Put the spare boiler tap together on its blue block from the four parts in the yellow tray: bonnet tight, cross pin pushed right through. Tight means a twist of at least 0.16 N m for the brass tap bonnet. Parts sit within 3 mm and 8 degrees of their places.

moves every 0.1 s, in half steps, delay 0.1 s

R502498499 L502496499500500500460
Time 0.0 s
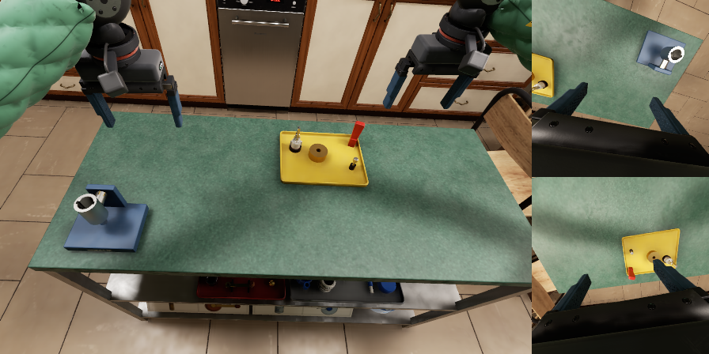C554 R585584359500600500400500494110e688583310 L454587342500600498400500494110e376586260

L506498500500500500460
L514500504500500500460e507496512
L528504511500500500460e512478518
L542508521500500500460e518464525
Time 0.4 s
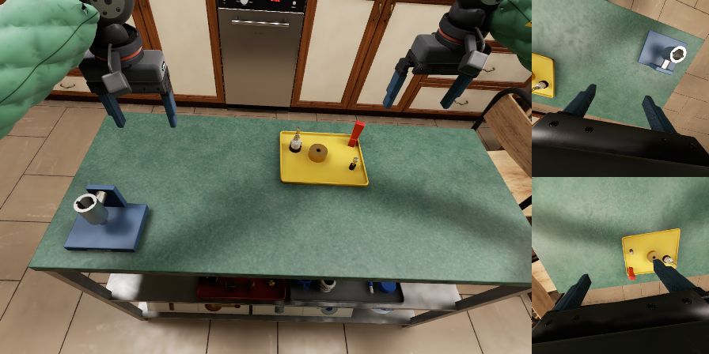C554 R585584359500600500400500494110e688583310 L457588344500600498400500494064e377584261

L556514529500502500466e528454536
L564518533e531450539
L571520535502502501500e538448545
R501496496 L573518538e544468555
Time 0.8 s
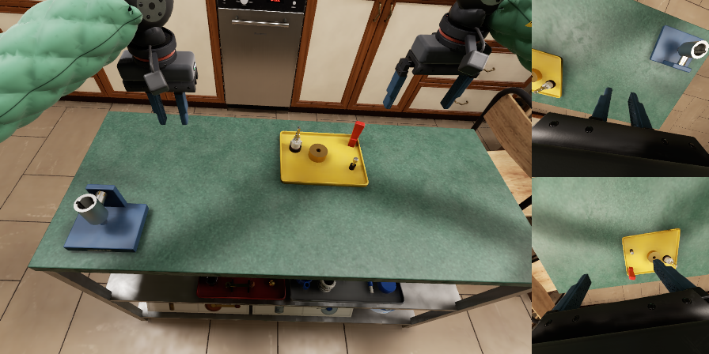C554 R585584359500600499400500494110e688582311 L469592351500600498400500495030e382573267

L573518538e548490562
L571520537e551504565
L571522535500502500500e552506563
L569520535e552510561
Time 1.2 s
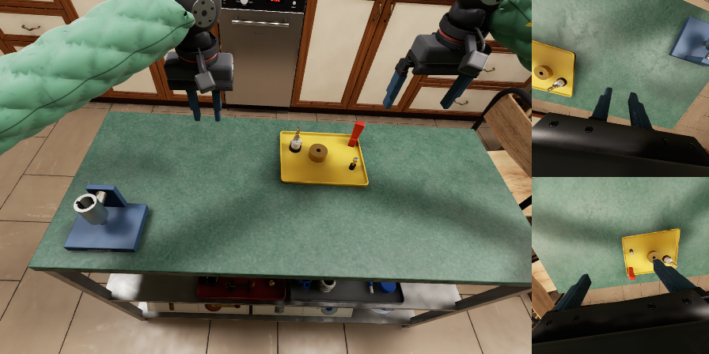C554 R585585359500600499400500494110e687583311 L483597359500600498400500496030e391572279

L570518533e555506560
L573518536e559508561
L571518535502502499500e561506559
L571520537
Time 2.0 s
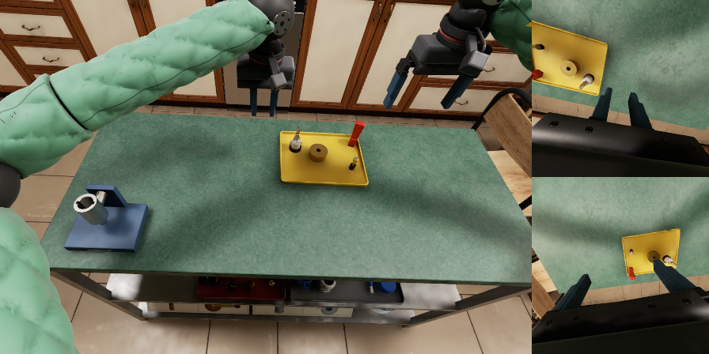C554 R585584359500600499400500494110e688582310 L512606374500600498400500498030e414573300

L569518537
L568518534502502501500
L568520534
L567522536
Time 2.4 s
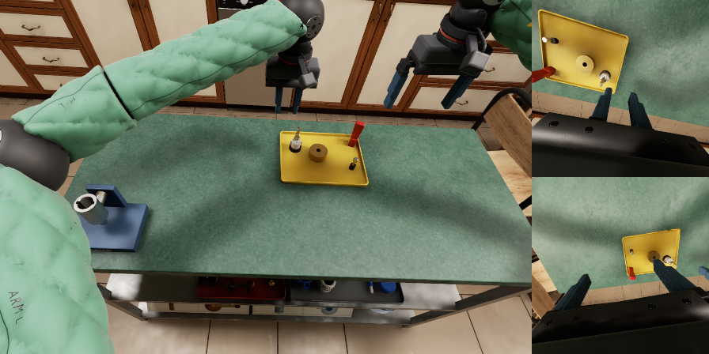C554 R585584359500600500400500494110e688582310 L527611382499600498400499499030e427574308

L551530528
L531542516
L509540504e516522510
L500526500e509518506
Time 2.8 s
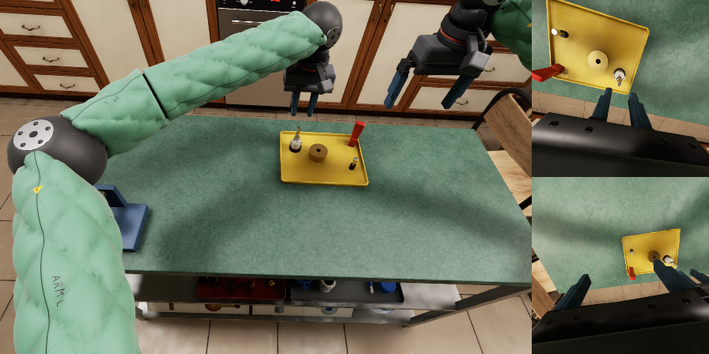C554 R585585359500600499400500494110e688582311 L534620387499600498400499499030e434577312

L499512498e505514503
hold
hold
hold
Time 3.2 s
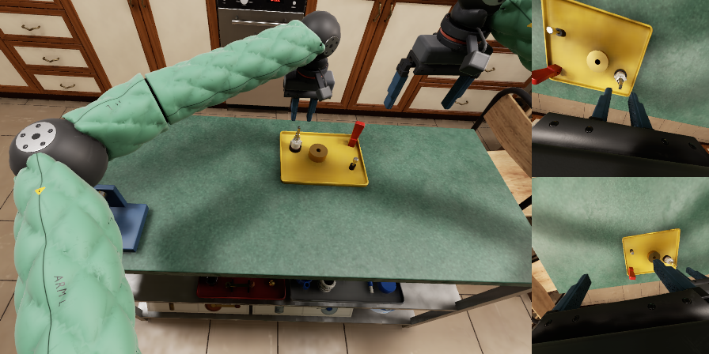C554 R585584359500600499400500494110e688582310 L534621387500600498400500499030e433578312

hold
hold
hold
L497494497
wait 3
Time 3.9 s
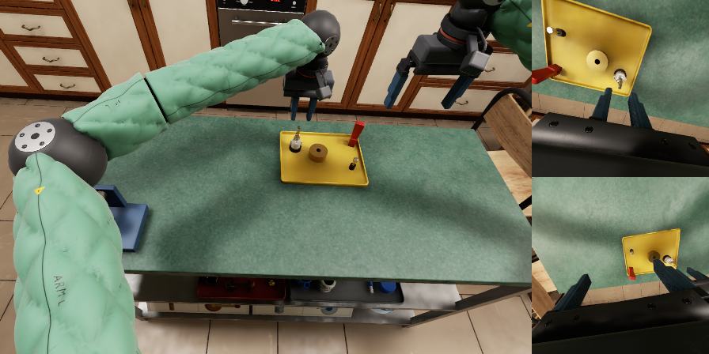C554 R585584359500600500400500494110e688582310 L534621387500600498400500499030e433578312

L499502498501502498490
L499506498
L497516495
L499524496
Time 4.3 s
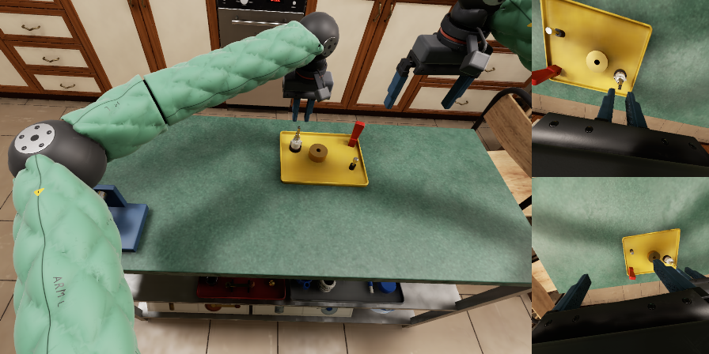C554 R585584359500600500400500494110e688582310 L534623386500600499400500500020e433579312

L497532495500502500500
L499534496
L499532496500502500500
L499528498
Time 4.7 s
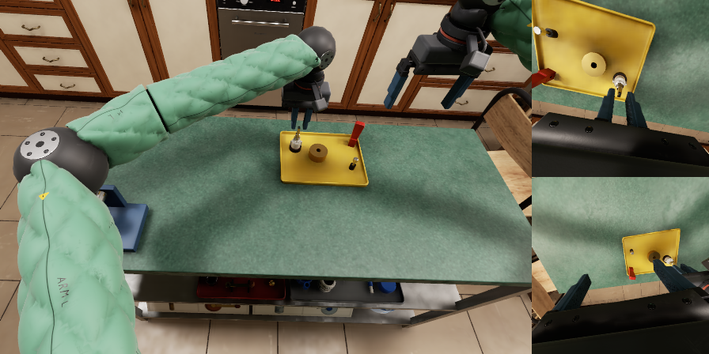C554 R585584359500600499400500494110e688582310 L534630386500600498400500501020e432583312

L499520498
L499510498
L499502498
hold
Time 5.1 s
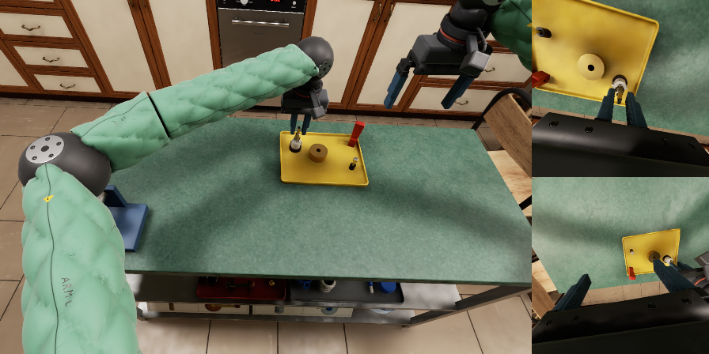C554 R585584359500600500400500494110e688582310 L534633386500600498400500501020e432585312

hold
L501496498500502500480
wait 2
L501498498
hold
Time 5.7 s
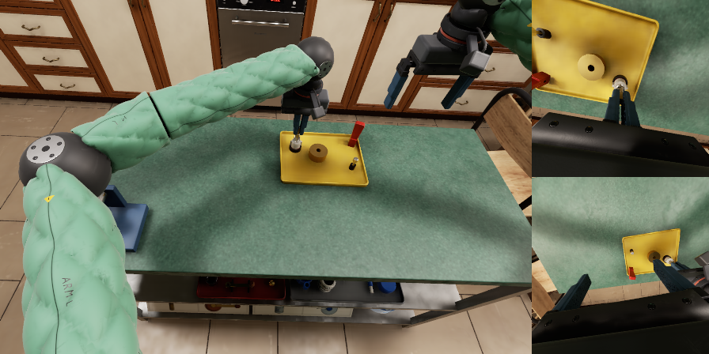C554 R585584359500600499400500494110e688582310 L534633386500600498400500502006e432585312

hold
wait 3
L499490498
L499478498
L498458499e511486505
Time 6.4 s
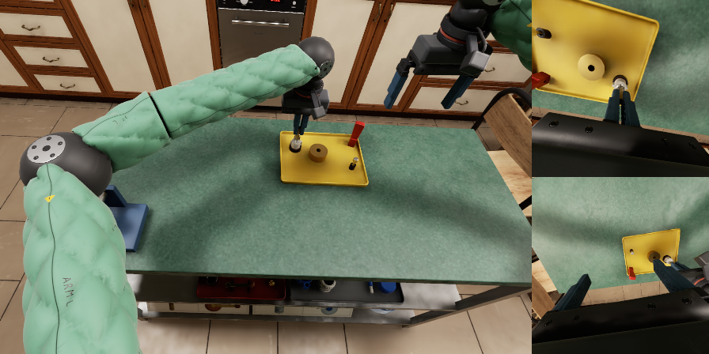C554 R585585359500600499400500494110e688583310 L534632386500600498400500502006e432584312

L499442498e510474503
L490434491
L477438484
L455450474
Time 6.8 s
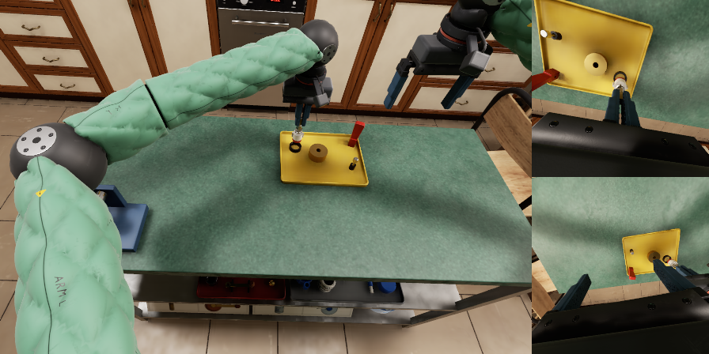C554 R585585359500600500400500494110e688582310 L533622385500600498400500502006e431578311

L437466463
L429478457
L427480456e443498464
L427480456
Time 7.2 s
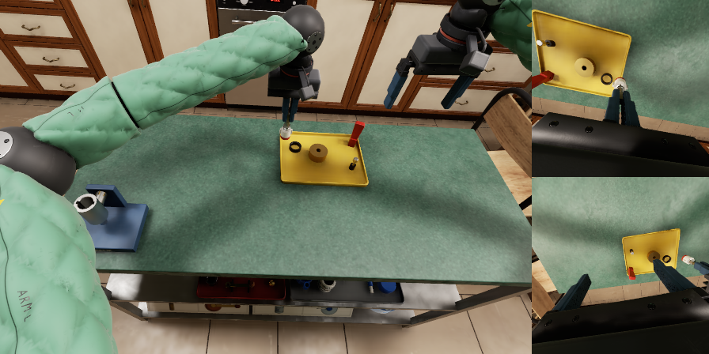C554 R585584359500600500400500494110e688582310 L521615378500600499400500502006e418577303

L427478456
L427480456
L427482456
L427482454e448502455
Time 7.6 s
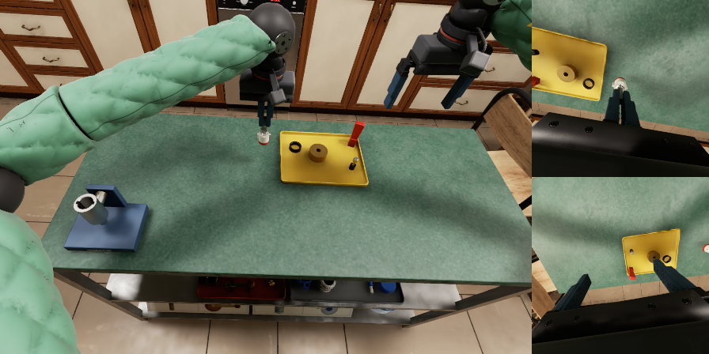C554 R585584359500600500400500494110e688582310 L504611368500600499400500502006e405576293

L427480454e447498451
L429478455
L429478457
L431480457
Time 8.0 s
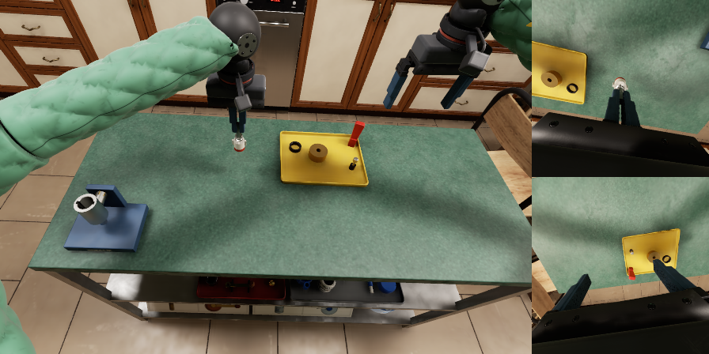C554 R585584359500600500400500494110e688583310 L489608359500600499400500502006e393576282

L429482457
L429480455
L429480455e458504446
L429480455e461500444
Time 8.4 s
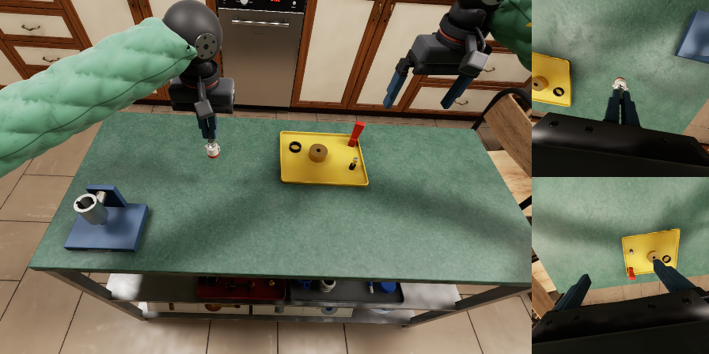C554 R585584359500600500400500494110e688583311 L477605352500600499400500502006e383577269

L431480455
L431478455
L433478456
L431480455
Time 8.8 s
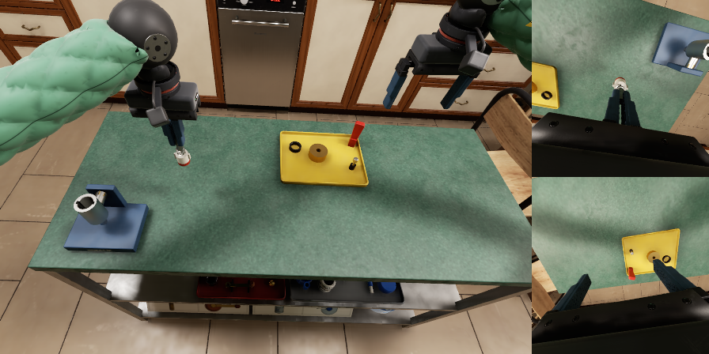C554 R585584359500600500400500494110e688583311 L462601343500600499400500502006e374577255

L431480457
L431480457
L431478455e472504439
L431480455e476500440
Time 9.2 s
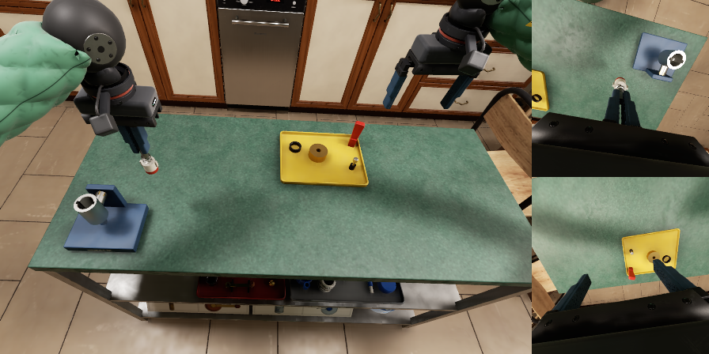C554 R585584359500600500400500494110e688583310 L447598334500600499400500502006e367579241

L433482458
L433490456
L434496454
L437502457
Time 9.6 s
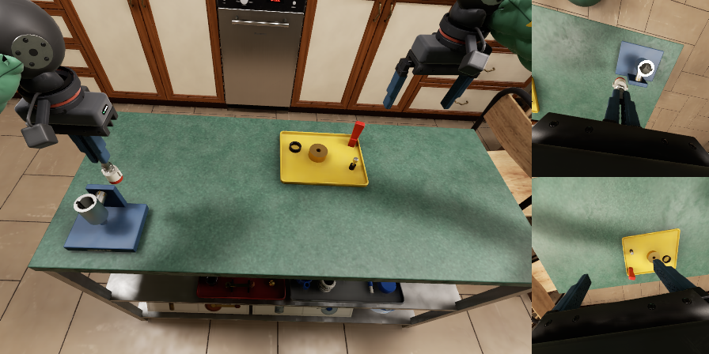C554 R585584359500600499400500494110e688583310 L430596324500600499400500502006e362581226

L449506464
L463504474
L478502482
hold
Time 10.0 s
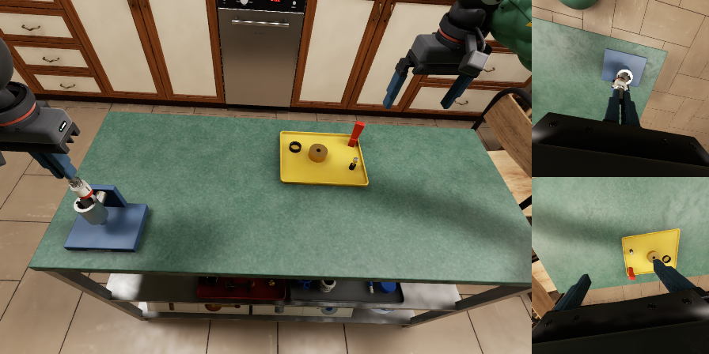C554 R585584359500600500400500494110e688583310 L422597319500600498400500502006e360583217

L499496496
hold
hold
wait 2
L504496499
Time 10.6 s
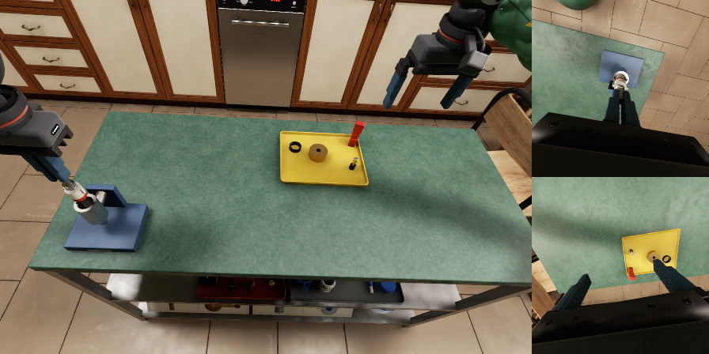C554 R585584359500600500400500494110e688583310 L421597318500600498400500502006e360583217

L506496500
hold
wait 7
L501498496
L501500496
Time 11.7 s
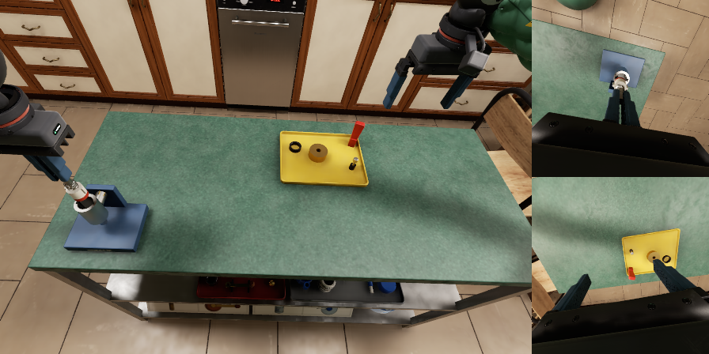C554 R585584359500600500400500494110e688583310 L422597318500600498400500502006e360583217

L499504496500498500500
L499508498
L499512498
L501514498
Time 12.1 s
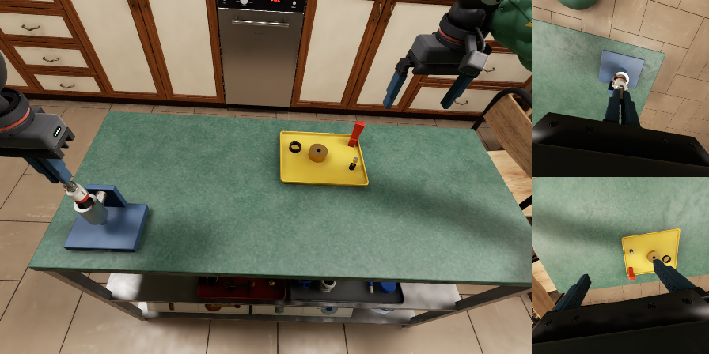C554 R585584359500600500400500494110e688583310 L421599318500600498400500501006e360583216

L501516496
L501516496
L501514498
L502510499
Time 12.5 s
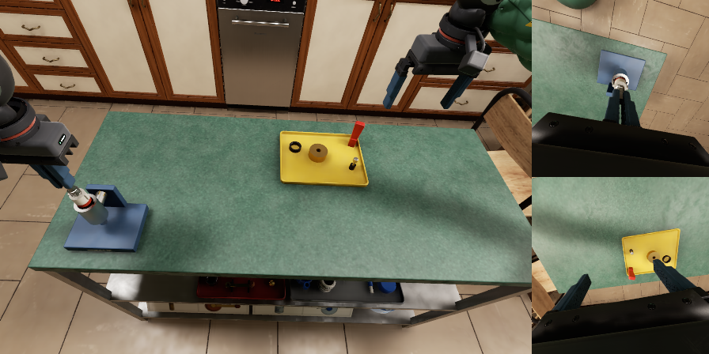C554 R585584359500600500400500494110e688583310 L421603318500600498400500501006e359584215

L502506499
L502502499
hold
hold
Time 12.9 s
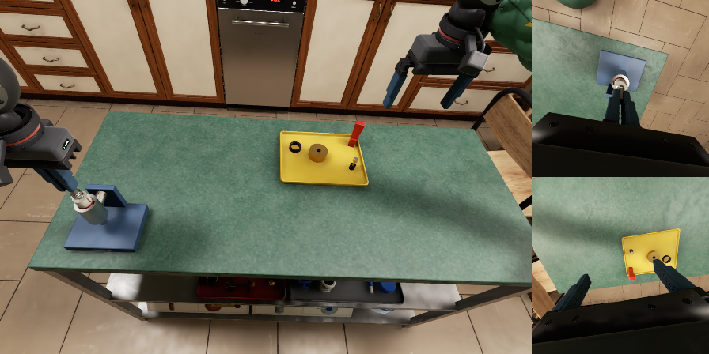C554 R585584359500600500400500494110e688583310 L421605318500600498400500501006e359585214

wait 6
L502500499
L502504499
L501506498
L501508496
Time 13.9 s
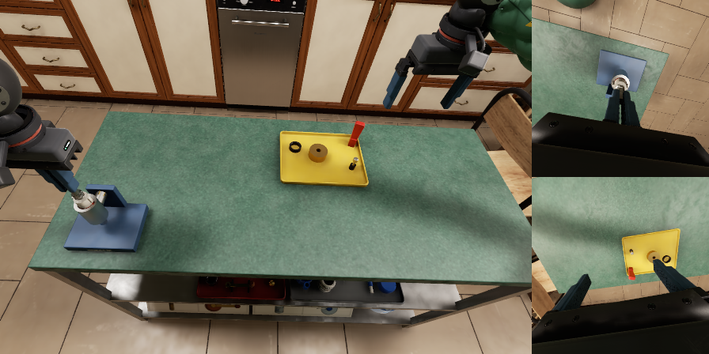C554 R585584359500600499400500494110e688583310 L421606318500600498400500501006e359585214

L501512496
L502516499
L502516499
L502516499
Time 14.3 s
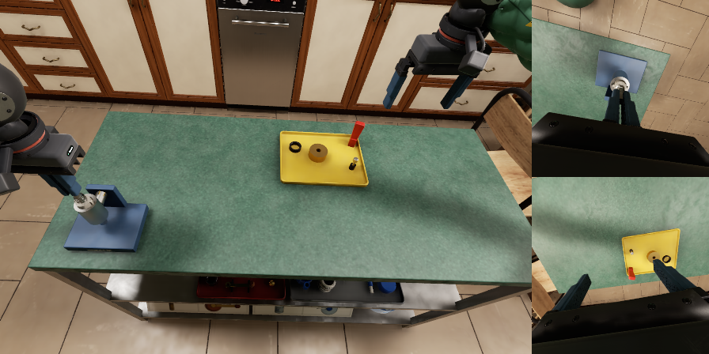C554 R585584359500600500400500494110e688583310 L421609318500600498400500501006e359586213

L502514499
L502514499
L502512499
L502508499
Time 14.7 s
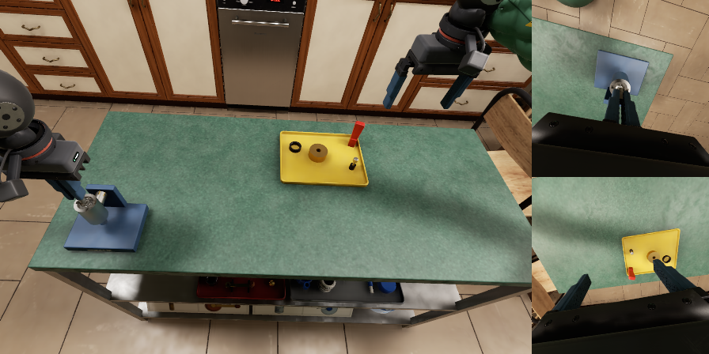C554 R585584359500600500400500494110e688583310 L421613318500600498400500501006e359587213

L502506499
L503504497
L501502496
L501500498
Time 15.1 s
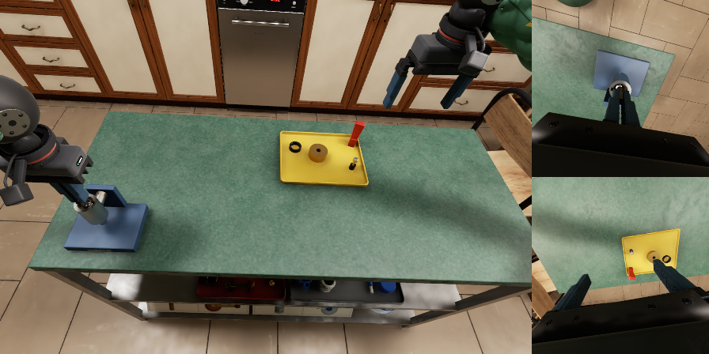C554 R585584359500600500400500494110e688583310 L421615318500600498400500501006e359587212

hold
L502498499
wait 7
L502500499
L502502499
L502506499
L502508499
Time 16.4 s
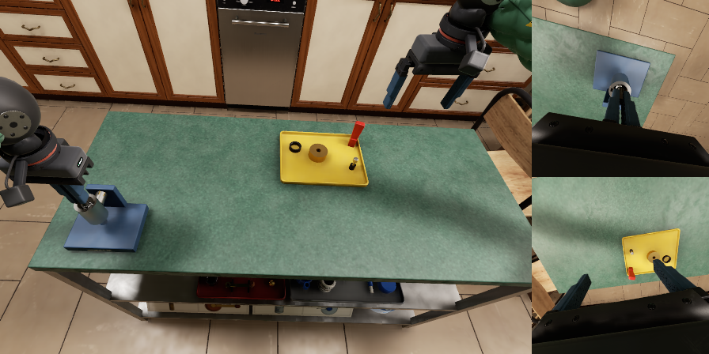C554 R585584359500600500400500494110e688583311 L421615318500600498400500501006e359587212

hold
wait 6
L502504499500500500540
L502500499500500500540
L502500499501500498540
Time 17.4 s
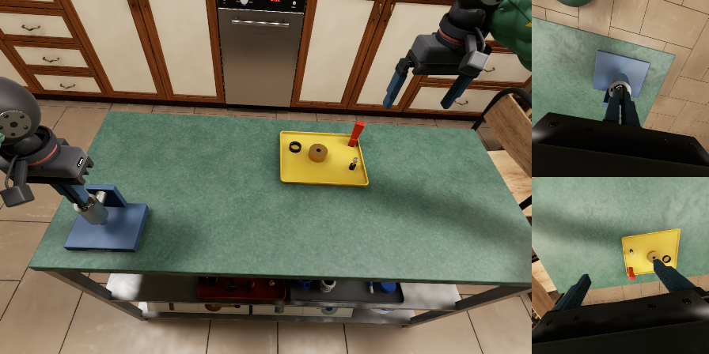C554 R585584359500600499400500494110e687583311 L421615318500600498400500501007e359587212

L503498497501500498540
L503494497500500500540
L503494497501500502530
hold
